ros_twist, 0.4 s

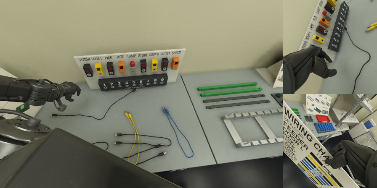R 285 -729 1272, -16 11 -98, 83 -52 -19, 0, tips 12 34 104, 17 44 105, 3 43 104, -11 40 102, -23 41 92. L 304 451 1037, 2 25 -97, -100 9 0, 14, tips 12 -21 105, 13 -58 105, 6 -37 62, -8 -34 56, -18 -33 50. Base. Head 23 54. Camera 116 23 1534, 54 23 -81, 39 -92 0

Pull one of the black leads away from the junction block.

right_twist: {linear: {x: 0.003, y: 0.006, z: 0.002}, angular: {x: 0.00, y: 0.00, z: 0.00}}
right_gripper: {position: 0.000}
right_thumb: {thumb_x: 0.000, thumb_y: 0.000, thumb_z: 0.000}
right_index: {index_x: 0.000, index_y: 0.000, index_z: 0.000}
right_middle: {middle_x: 0.000, middle_y: 0.000, middle_z: 0.000}
right_ring: {ring_x: 0.000, ring_y: 0.000, ring_z: 0.000}
right_little: {little_x: 0.000, little_y: 0.000, little_z: 0.000}
left_twist: {linear: {x: 0.003, y: 0.004, z: -0.003}, angular: {x: 0.00, y: 0.00, z: 0.00}}
left_gripper: {position: 0.014}
left_thumb: {thumb_x: 0.000, thumb_y: 0.000, thumb_z: 0.000}
left_index: {index_x: 0.000, index_y: 0.000, index_z: 0.000}
left_middle: {middle_x: 0.000, middle_y: 0.000, middle_z: 0.000}
left_ring: {ring_x: 0.000, ring_y: 0.000, ring_z: 0.000}
left_little: {little_x: 0.000, little_y: 0.000, little_z: 0.000}
cmd_vel: {linear: {x: 0.000, y: 0.000}, angular: {z: 0.000}}
head: {pan: 0.00, tilt: 0.00}
